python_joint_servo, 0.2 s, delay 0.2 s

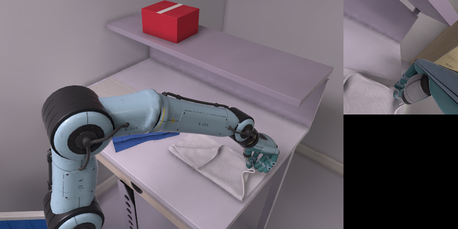R joints -27 0 4 115 -6 24 9, 766 276 62, 1 0 -100, 92 40 1, 0, tips 19 41 150, 26 59 149, 5 57 148, -15 58 145, -33 60 130. Camera 457 -380 788, 3 79 -61, 100 -4 0
arm.servo_j([-0.476, 0.000, 0.067, 2.001, -0.108, 0.418, 0.150])
arm.gripper.move(0.000)
arm.move_thumb(0.019, 0.041, 0.150)
arm.move_index(0.026, 0.059, 0.149)
arm.move_middle(0.005, 0.057, 0.148)
arm.move_ring(-0.015, 0.058, 0.145)
arm.move_little(-0.033, 0.060, 0.130)

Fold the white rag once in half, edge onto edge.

arm.servo_j([-0.442, 0.027, 0.083, 1.999, 0.048, 0.363, -0.067])
arm.move_thumb(0.019, 0.062, 0.143)
arm.move_index(0.024, 0.049, 0.145)
arm.move_middle(0.005, 0.055, 0.147)
arm.move_ring(-0.015, 0.057, 0.145)
